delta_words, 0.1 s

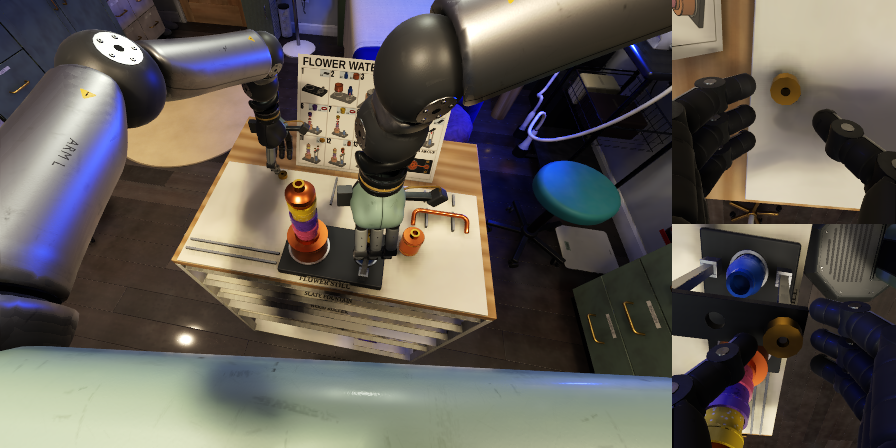R 59 431 246, 0 100 0, 4 0 -100, 37, tips 0 -28 145, 23 26 146, 0 27 147, -23 26 147. L -161 581 574, 0 100 0, -12 0 -99, 40, tips 0 30 145, 23 -28 147, 0 -28 146, -23 -28 147. Base. Head 3 58. Camera 1515, 0 85 53, 100 0 0

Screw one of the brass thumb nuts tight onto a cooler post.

R down 1 near 1 ccw 29 close 1t500500500i500499500m500500500r500500499 L right 0 open 1t500501500i500499500m500500500r500500500 B500500500
